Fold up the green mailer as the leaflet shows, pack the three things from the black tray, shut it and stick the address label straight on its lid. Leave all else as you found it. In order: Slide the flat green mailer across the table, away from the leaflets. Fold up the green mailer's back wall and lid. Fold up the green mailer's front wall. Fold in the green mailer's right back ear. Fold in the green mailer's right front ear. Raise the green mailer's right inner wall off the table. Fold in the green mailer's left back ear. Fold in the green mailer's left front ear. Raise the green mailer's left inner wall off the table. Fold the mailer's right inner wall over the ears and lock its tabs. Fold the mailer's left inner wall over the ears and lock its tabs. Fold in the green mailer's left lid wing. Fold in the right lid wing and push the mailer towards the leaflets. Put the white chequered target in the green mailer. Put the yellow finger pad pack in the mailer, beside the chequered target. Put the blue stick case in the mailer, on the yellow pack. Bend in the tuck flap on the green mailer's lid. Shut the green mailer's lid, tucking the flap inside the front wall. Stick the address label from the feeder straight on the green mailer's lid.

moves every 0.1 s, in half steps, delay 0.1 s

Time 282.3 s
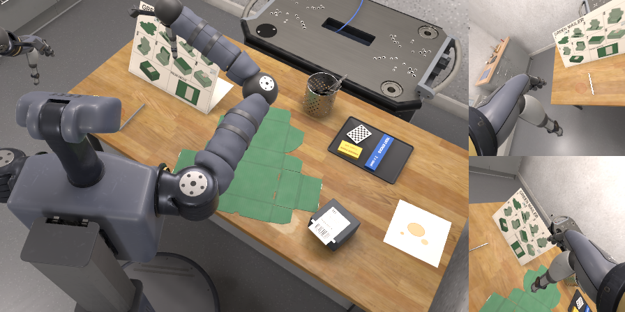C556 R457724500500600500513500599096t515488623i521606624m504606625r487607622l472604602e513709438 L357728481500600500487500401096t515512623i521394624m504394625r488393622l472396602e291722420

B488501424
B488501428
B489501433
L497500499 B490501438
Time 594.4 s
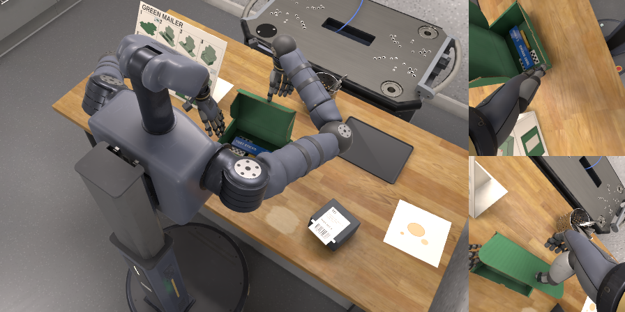C556 R529770490479589460542545579060t515509624i521585625m504585625r487585621l472587609e566737420 L461800485448583519421445526030t555396574i527356597m505346600r482355598l460377586e394755508

hold
Lm499502503
R500500500
R487506489500502500500 Lm500502503
R471514474
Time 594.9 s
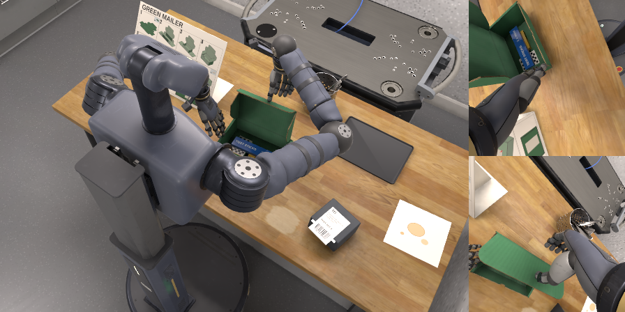C556 R529770490479589460542545579060t515509624i521585625m504585625r487585621l472587609e566737420 L462800485449584518420446527030t555396574i527356597m504346601r482355598l460377586e393755508

R463524452500502500500e516498478 Lm500503503
R461532435e523500466
R461544425e516520464 Lm499503503
R459554426500500500500
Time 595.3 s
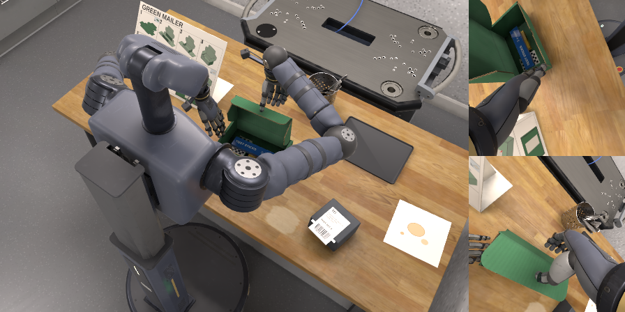C556 R522775480479589461543545578060t515510624i521585625m504585625r487585621l472587609e568738415 L462801485449584518420446527029t555396574i527356597m505346601r482355598l460377586e393755508

R464554432519500489500 Lm499503504
R468550439540500476500t500499501 Lm500503504
R473548448549500472500
R477550458550500474500
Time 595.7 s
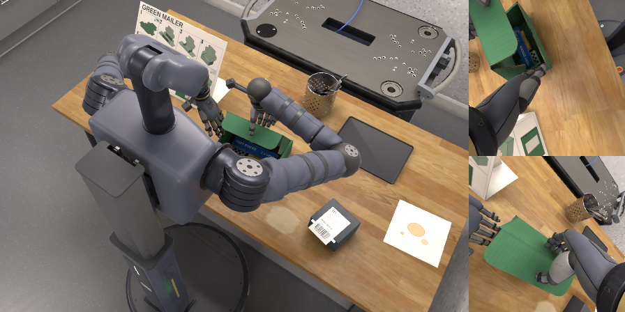C556 R514786465487596474547529584061t515509624i521585625m504585625r487585621l472587609e571746406 L462801485449584518420446527029t555396574i527356597m504346601r482355598l460377586e393755508

R485550472547498476500
R492546486541498478500t500502500i500498500m500499500r500494500l500494500
R500538503530500483500t500507499i500496500m500498499e487540475
R508532514521500488500e490528483
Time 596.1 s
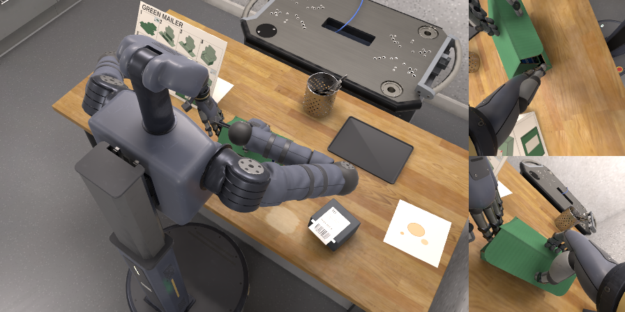C556 R511796459504600509548490587062t515507625i521584625m504585625r487583621l473585609e570755398 L462800484449584518420446527029t555396574i527356597m504346602r482355598l460377586e393755508

R515530524t501507500i500497500m500498500r500498500l500499500e497510492
R518528529502502499500t501507500i500497500m500498500r500498500l500499500
R515520524 Lm501504504
Rt501506500i500500501m500500501
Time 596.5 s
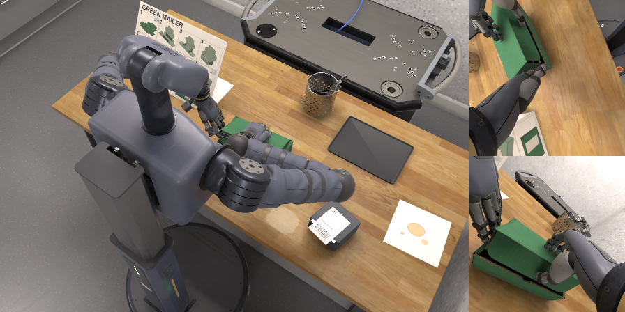C556 R512802463509598518547480586059t514508624i521581625m504582625r487578621l473581609e569759395 L462800484449584518420446526029t555396574i527356597m504346602r482355598l460377586e393755508

R506506508499500498500t501505500i500501500
Rt501504500i500502500m500501500
Rt501503500
R505508504502500499500
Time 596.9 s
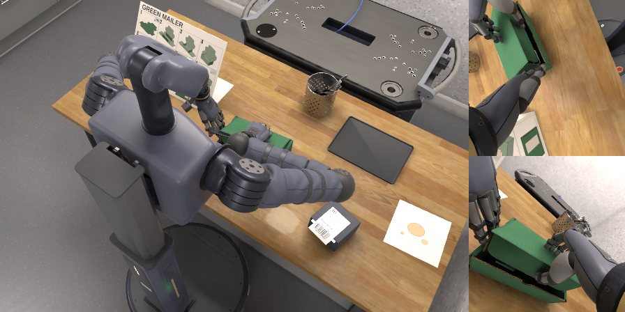C556 R513802464509598518547480586060t514507624i521581625m504583625r487577621l473580609e569759395 L462800484449584518420446526029t555396574i527356597m504347602r482355598l460377586e393755508

R502516499510500493500 Lm501504504
R497520490516500488500t501504500i500501500 L498508501
R487510475t501504500 Lm501504505
R480502462500502500500e493514493 Lm500503504
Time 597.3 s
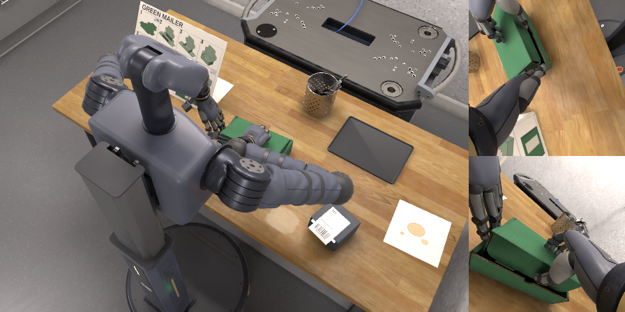C556 R512804462513596524546473585063t515506624i521583625m504583625r487578622l473580609e568761394 L462800484449584518420446527029t555396574i527356597m504347602r482355598l460377586e393755508

R482506464489500505500t500504500i500498500r500499500 Lm500503504
R485516472483500507500t500501500i500501500m500500501r500506500l500507500 L497506500
R490524480481500508500m500499500r500507500 L503496498
R495526489484500509500m500498500 L502486499498500504500
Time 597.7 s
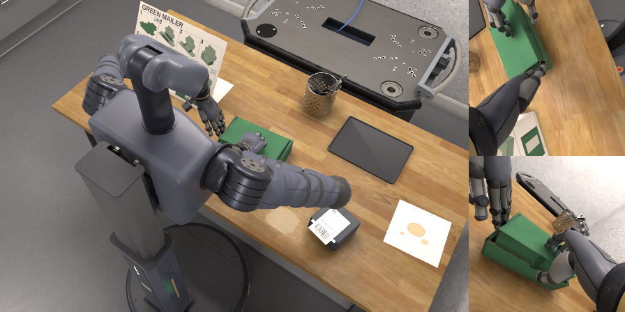C556 R508805455510598519547478586060t515510624i521583625m504586625r487580622l473582609e566763392 L462800484449584518420446527029t555396574i527356597m505347602r482355598l460377586e393755508

R499524496487500507500r500501500 L475482510493498487500
R499522498491500504500m500497500 L445480522489496468500m500499499
R496516498 L427480528487496458500m500497497
R496510498m500497500 L433480526486496461500m500497497
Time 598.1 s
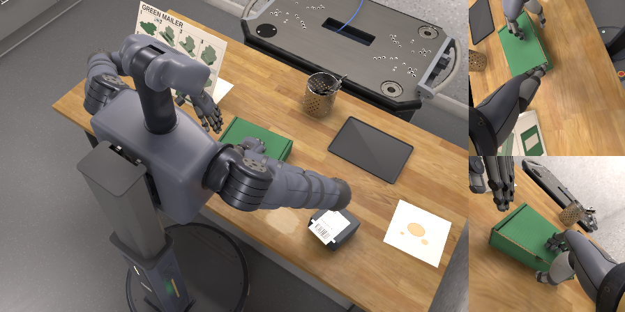C556 R507811453505599510547489587060t515510624i521584625m504585625r487585622l473587609e566764391 L457797486458590514415456528028t555396574i527356597m505350605r482355598l460377586e381750507

R499510498498500501500 L463488517494496477500m500498498
R503504500497500502500i500499500 L491498509498498494500
R506478505m501495500e507486513 Lm500500499
R509450513e511476522 Lm500499498
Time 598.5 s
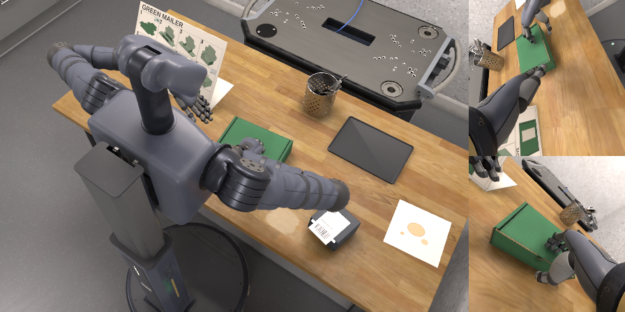C556 R507811453506599510548488587061t515510624i521585625m504586625r487585622l473587609e566765391 L449795490475597508407474528029t555396574i527356597m505346602r482355598l460377586e360738499

R508430519m500499500e511470526 L499500498500500500500m500500499
R507432517m500502500e510472525
R505458511 Lm500501501
hold
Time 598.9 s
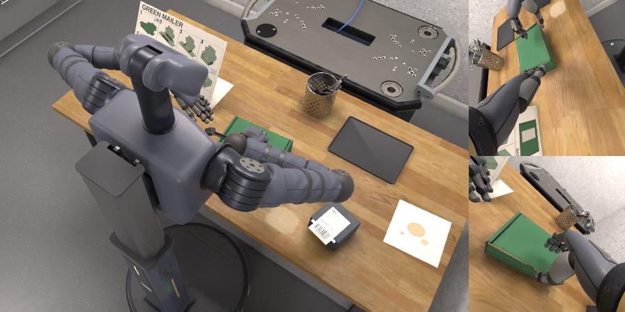C556 R509798456505599509548490587059t515510624i521584625m504583625r487585622l473587609e568759396 L449795490475597507408474528029t555396574i527356597m505346601r482355598l460377586e360738499

hold
hold
hold
hold
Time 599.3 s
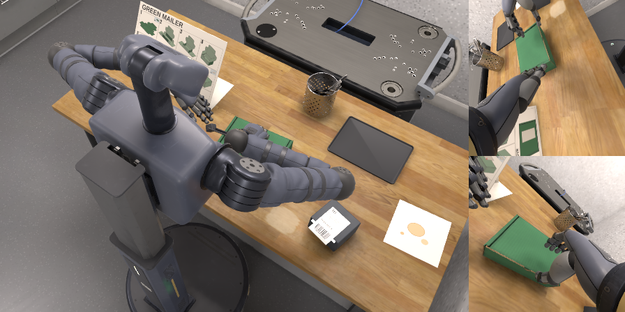C556 R509797456505599509548490587060t515510624i521584625m504584625r487585622l473587609e568758396 L449795490475597507408474528029t555396574i527356597m505347602r482355598l460377586e360738499

R500500500 B495500496
B483500485
B468501471
B456502460
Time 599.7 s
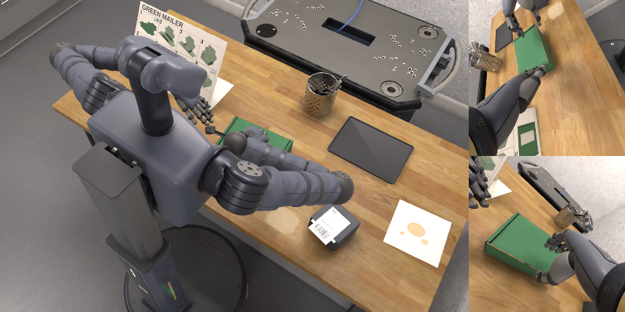C556 R509797452505600508550490586060t515510624i521584625m504584625r487585622l473587609e567758392 L449795487475597508408474531029t555396574i527356597m505347602r482355598l460377586e360738498

R497496490 L498494491 B448502455
B447502455
B451502457
B461501466
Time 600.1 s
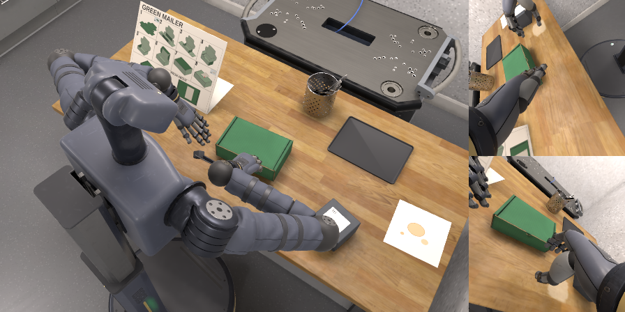C556 R502796424506599508561489578060t515510624i521584625m504584625r487585622l473587609e553758360 L448794467477597512413474543029t555396574i527356597m505347602r482355598l460377586e362738492

L501502504 B476501480
B491500492
R505504507 L503504505
hold
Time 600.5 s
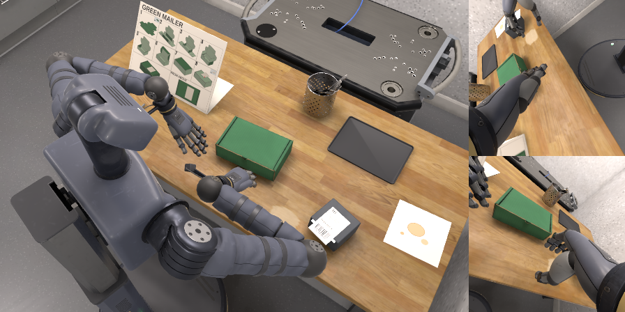C556 R498796414507599508566489575060t515510624i521584625m504584625r487585622l473587609e543758343 L446794460478597513416474547029t555396574i527356597m505347602r482355598l460377586e362738489

R499500501
hold
hold
hold
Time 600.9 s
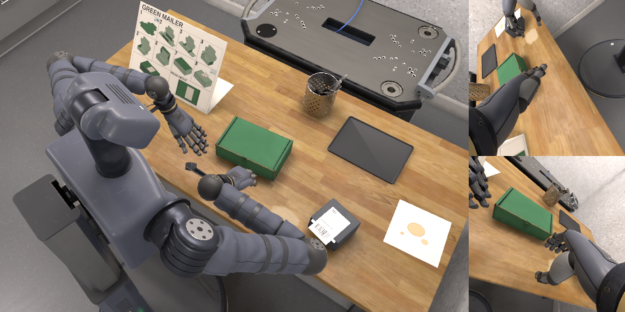C556 R498796415507599508565490575060t515510624i521584625m504584625r487585622l473587609e543758344 L446795460477597513416474547029t555396574i527356597m505347602r482355598l460377586e362738489

hold
hold
hold
R544492499509502492500t500506500i500494500m500494500r500494500l500494500 L501504520498498496500
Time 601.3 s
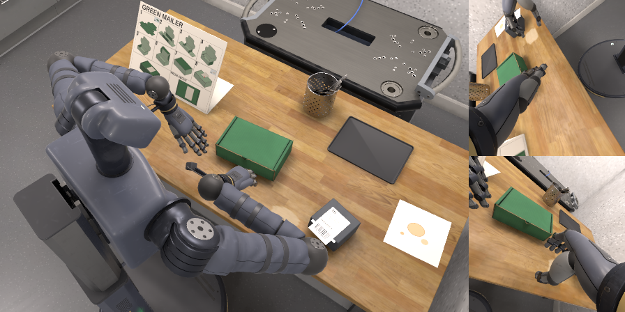C556 R498797415507599508565490575060t515510624i521584625m504584625r487585622l473587609e543758344 L447795461477597513416474547029t555396574i527356597m505347602r482355598l460377586e362738489

R589486502516504485500t500513500i500488500m500488500r500488500l500488500 L504510544497494492500
R606486493520504480500i500488500m500488500r500488500l500489500 L504512552497492492500
R602492482524504479500t500506500i500493500m500493500r500493500e514458403 L503512551497492492500
R596500468526504477500t500503500i500498500m500499500r500495500l500495500e503464395 L504512549495494490500
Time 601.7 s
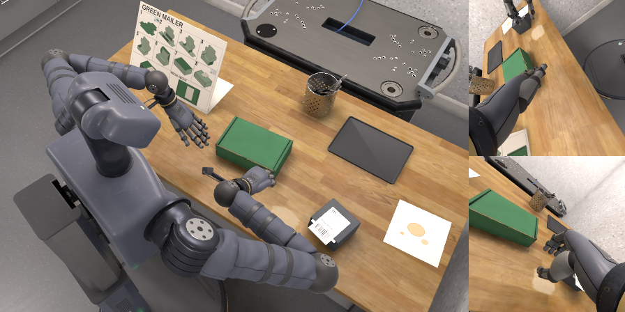C556 R516794415518596519565473571036t515521624i521572625m504572625r487573622l473575609e547753331 L447797469482598510413479544029t555396574i527356597m505347602r482355598l460377586e359735488

R593506457527506476500t499500500i500497500m500498500l500498500e491470393 L504512549495494490500
R588514444528508472500t500503500i500497500m500497500l500497500e483476393 L503510551498492490500
R583520435530508470500t500502500i500499500m500499500e476478404 L503510551498492490500
R572526425528506472500t501508499i500496499m500498500 L504512549497494492500
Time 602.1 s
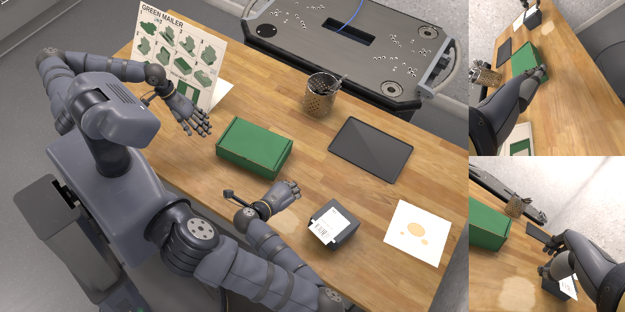C556 R537795405538585537560447560031t515523624i521569625m504569625r487569622l473572609e546746308 L448799480489599506409487540029t555396574i527356597m505347602r482355598l460377586e356732487

R564530420528506472500t500501500i500499500m499500500 L504514549497494492500
R549536415525506472500t500505499i500496500m500498500 L503512551495494490500
R533540412524504473500t499498500i500501500m500499500 L503512551495492490500
R518544408523504475500i500501500 L504512549497492492500
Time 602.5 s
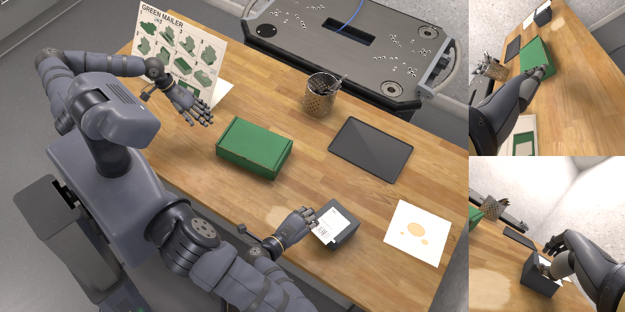C556 R550802387555567550549426545025t515528624i521566625m504568625r487569622l473571609e539743293 L449802491495600502407495536029t555396574i527356597m505347602r482355598l460377586e355732487

R505544410520504478500t500497501e485520492 L504512547497494492500
R498528445512502487500 L502508528
R499508483
hold
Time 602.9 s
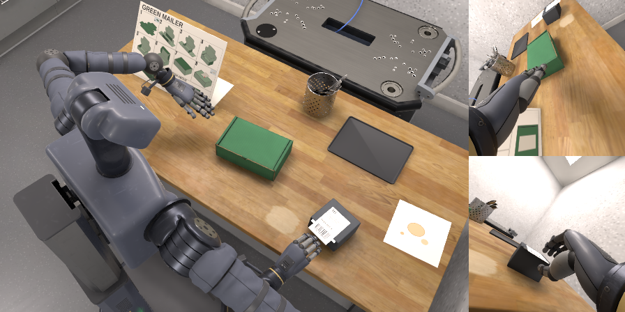C556 R552809372564553556540415535028t515525624i521568625m504568625r487569622l473571609e536745289 L450804499500600500405500532029t555396574i527356597m505347602r482355598l460377586e356734487

L500500500
hold
hold
R515508513500502500500 L500498500
R531514525500504500500
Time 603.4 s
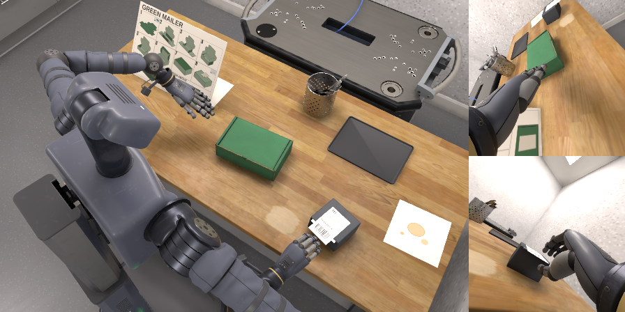C556 R552809373564553556540415535028t515525625i521568625m504568625r487569622l473571609e536746289 L450804499500600500405500532029t555396574i527356597m505347602r482355598l460377586e356734487

R536512529
R533508527
R528504525
R524502521
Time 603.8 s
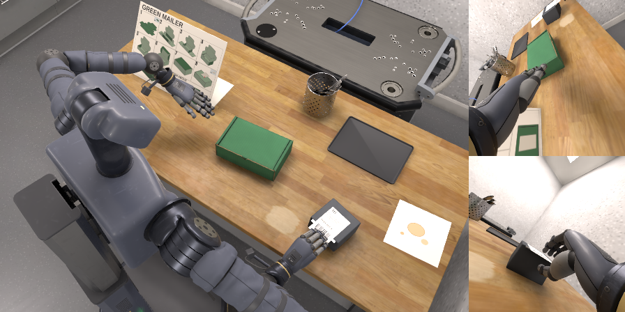C556 R559811378565553555540415534028t515525625i521568625m504568625r487569622l473571609e537748293 L450804499500600500405500532029t555396574i527356597m505347602r482355598l460377586e356734487

R513500512
R504500504
hold
hold
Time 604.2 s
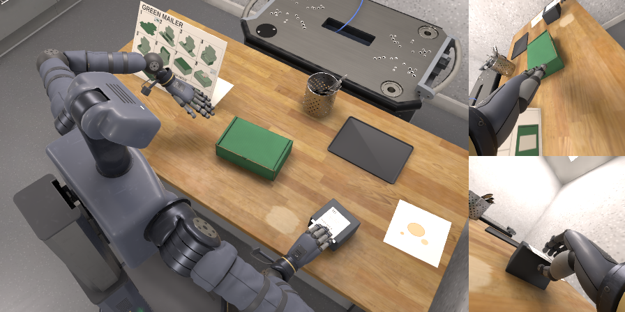C556 R562812381565553554540415534028t515525625i521568625m504568625r487569622l473571609e538749295 L450804499500600500405500532029t555396574i527356597m505347602r482355598l460377586e356734487

hold
Rt500505500i500497500m500496500r500495500l500496500
Rt500506500i500496500l500495500
Ri500496500m500496500r500494500l500495500
Rt500505500i500496500m500496500r500494500l500495500 L500500500
Rt500505500i500496500m500496500r500494500l500495500
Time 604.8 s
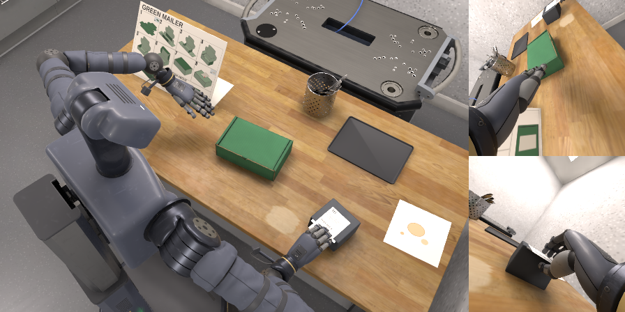C556 R562812381565553554540415534019t515530625i521564625m504564625r487564622l473566609e538749295 L450804499500600500405500532029t555396574i527356597m505347602r482355598l460377586e356734487

Rt500505500i500496500m500495500r500494500l500495500
Rt500505500i500495500m500495500r500494500l500494500
Rt500505500i500495500m500495500r500494500l500494500
Rt500505500i500495500m500495500r500495500l500494500
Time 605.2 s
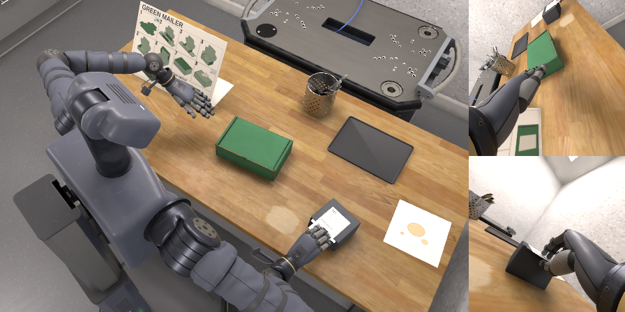C556 R562812381565553554540415534008t515536625i521559625m504558625r487556622l473560610e538749295 L450804499500600500405500532029t555396574i527356597m505347602r482355598l460377586e356734487

Rt500505500i500495500m500498500l500495500
Rt500504498i500499499m500499499
Rt501509496i500497498m500498498r501497499
Rt501514495i499494497m500496498r501496498
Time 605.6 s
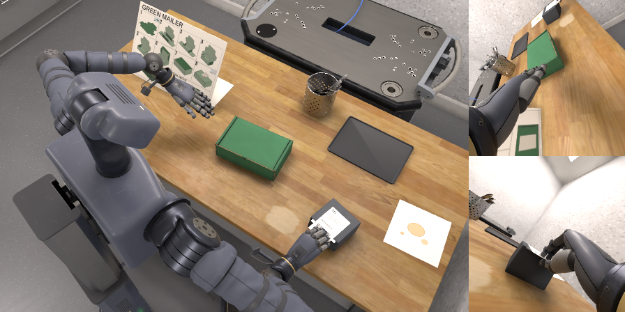C556 R562811381565553554540415534003t515538625i521556626m504556626r487553623l473553610e538749295 L450804499500600500405500532029t555396574i527356597m505347602r482355598l460377586e356734487

Rt501514495i499493497
Rt501512496r501495498
Ri500493498m501495498
Rt501510496
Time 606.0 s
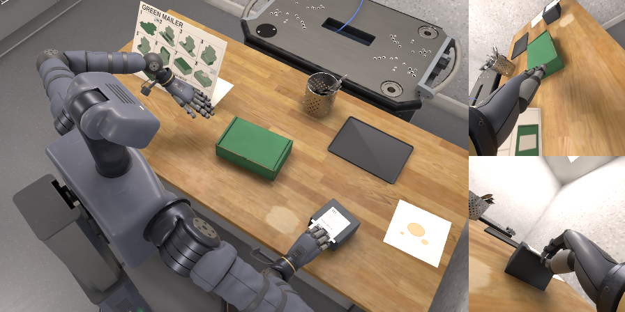C556 R562811381565552554540415534000t515542624i521555625m504556625r487553622l473553610e538749295 L450804499500600500405500532029t555396574i527356597m505347602r482355598l460377586e356734487

hold
hold
hold
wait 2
R500506500
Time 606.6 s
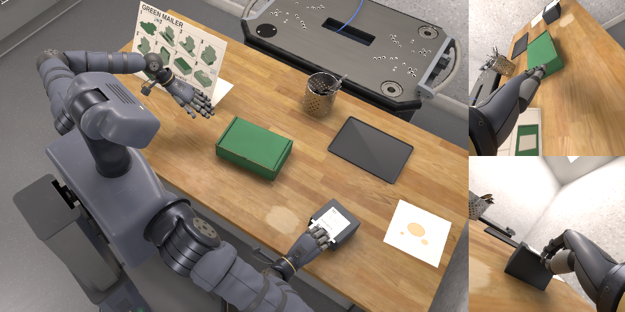C556 R562811381566552554540415534000t516541623i521555625m504556625r488553622l473553610e538749295 L450804499500600500405500532029t555396574i527356597m505347602r482355598l460377586e356734487

hold
R500504500
R499498499
R497490497
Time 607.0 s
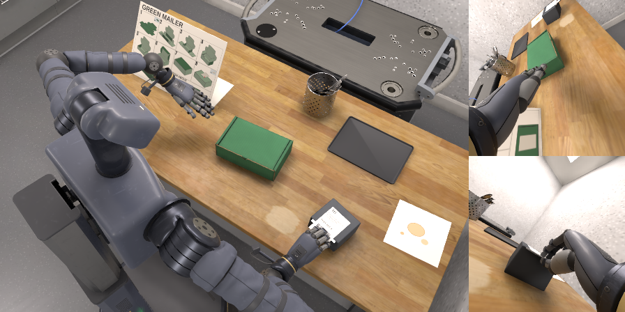C556 R562811381566552554540415534000t516541623i521555625m504555625r488553622l473553610e538749295 L450804499500600500405500532029t555396574i527356597m505347602r482355598l460377586e356734487

R497486497
R494480495
R490460491
R487438491t501509497i499494497
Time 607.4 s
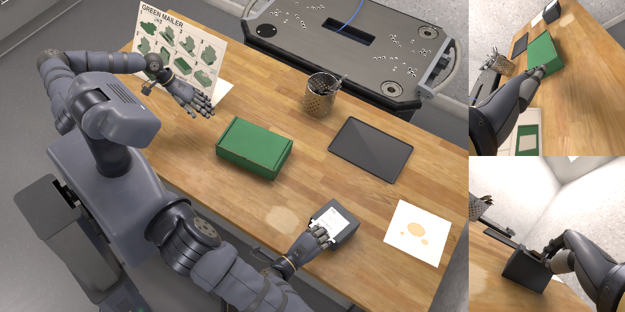C556 R562807381565553554540415534000t516543623i521554625m505554624r488550621l473553610e538747293 L450804499500600500405500532029t555396574i527356597m505347602r482355598l460377586e356734487

R481426494
R474424499
R468436517501496499500e502474491
R465456542503494500500
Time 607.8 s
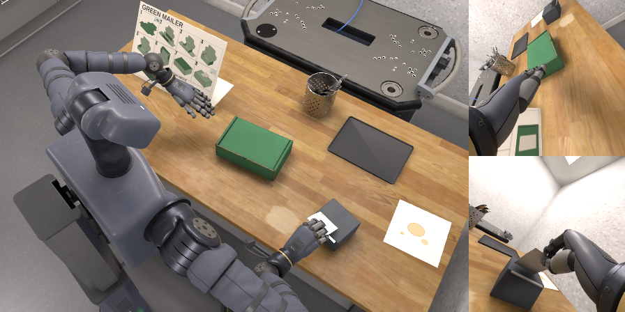C556 R557792380565553554540415535000t516543623i521554624m505554625r488549621l473553610e537738286 L450804499500600500405500532029t555396574i527356597m505347602r482355598l460377586e356734487

R464474564501492501500
R461486580500490500500
R459492587500490500500
R458496592500490500500e519548568
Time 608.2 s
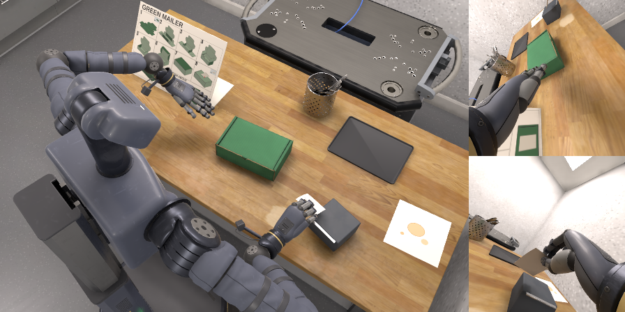C556 R548786395561553559538415537000t516543623i521554624m505554625r488549621l473553610e539742292 L450804499500600500405500532029t555396574i527356597m505347602r482355598l460377586e356734487

R458498592500488500500e517544574
R458496592500488500500e511542577
R460496593500490500500e507540579
R458498592500490500500e505538582
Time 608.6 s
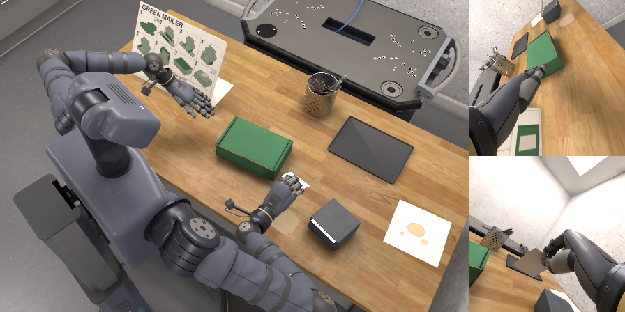C556 R539786415556553563535415540000t516543623i521554624m505554625r488549621l473553610e543752308 L450804499500600500405500532029t555396574i527356597m505347602r482355598l460377586e356734487

R458498592500488500500e499534582
R457496593500488500500e496530582
R458496592500490500500e492526584
R458496592500490500500e489522584
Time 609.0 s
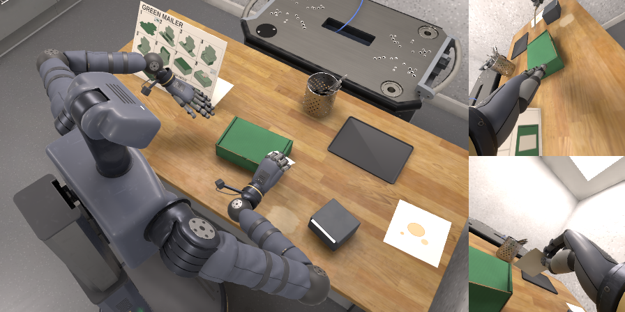C556 R530785436551553568532415542000t516543623i521554624m505554625r488549621l473553610e543760326 L450804499500600500405500532029t555396574i527356597m505347602r482355598l460377586e356734487

R458496592500488500500t501507498i500493498e485516583
R458498592500488500500e482514580
R460496593500490500500e479510580
R462496584500490500500e479506575
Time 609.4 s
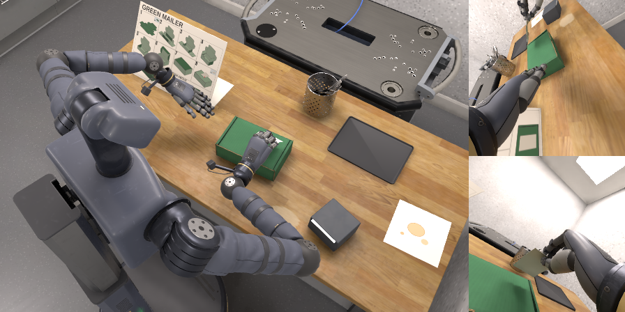C556 R520785456546553572528415545000t516543623i521554625m505554625r488549621l473553610e540764344 L450804499500600500405500532029t555396574i527356597m505347602r482355598l460377586e356734487

R476498551
R491500516
hold
hold
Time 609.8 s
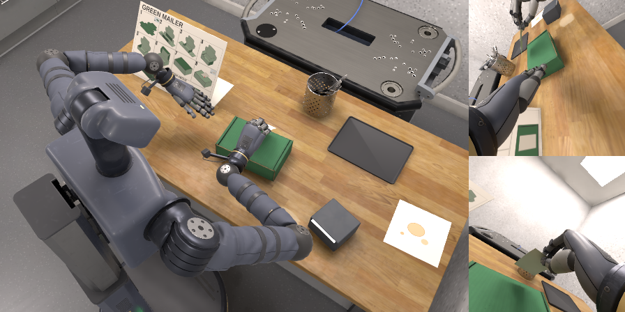C556 R516784466543553573527415546000t516543623i521554625m505554625r488549621l473553610e536765355 L450804499500600500405500532029t555396574i527356597m505347602r482355598l460377586e356734487

R501500499
hold
R498508496499500499500 L506502500500500497500
R497524489497498495500 L516506501498502496500
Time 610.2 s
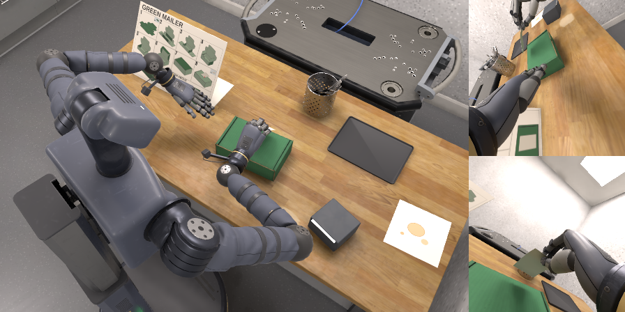C556 R516784466543553573527415546000t516543623i521554625m505554625r488549621l473553610e536765355 L450804499500600500405500532029t555396574i527356597m505347602r482355598l460377586e356734487

R498534487497498492500 L523510499497504495500
R500532494 L525510499498506493500
R499526499 L524510500498506493500
R499522501 L524510500497506495500
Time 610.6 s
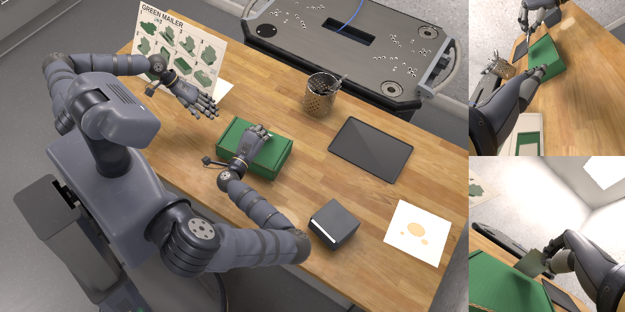C556 R516791464545553573523415548000t516543623i521554625m505554625r488549621l473553610e535767354 L455806499504600498407505536029t555396574i527356597m505347602r482355598l460377586e359738487

R499518499i499492497m500496498l500499500e496502504 L524510500497504495500
R498518496 L524510500500504494500
R497522492 L525510499498506493500
R491530486 L524510500497506495500
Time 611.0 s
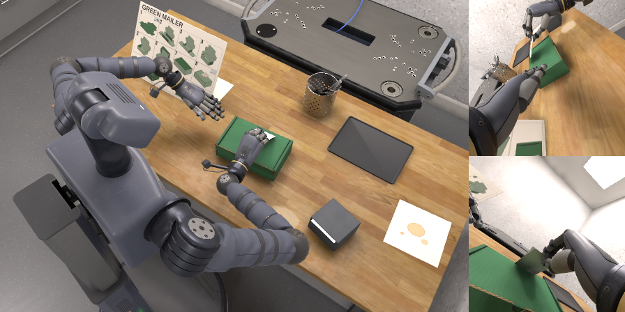C556 R515795464545552573523415547000t516543624i521554625m504554624r488549621l473552610e534768354 L461808499509600496408509539029t555396574i527356597m505347602r482355598l460377586e363743488

R491536484 L524510500497506495500
R490538481 L524510500498504493500
R491536484e491512495 L524510500498504493500
R494532486e493510499 L524510500497506495500
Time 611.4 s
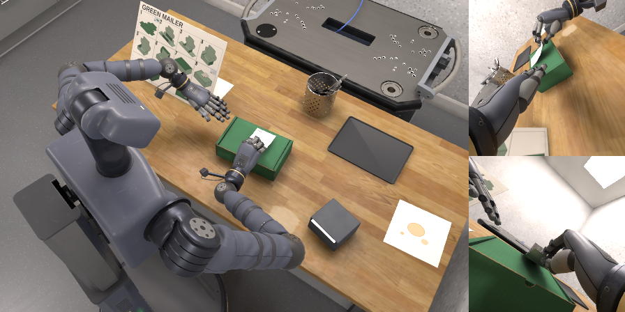C556 R513803460544553573523415548000t516543624i521554625m504554624r488549621l473552610e532771352 L466811499513599494411515542029t555396574i527356597m505347602r482355598l460377586e368748488

R495522493 L538510491498504496500
R498510496 L563510478498502496500
L578510467498502496500
L583512464498504496500e565526502
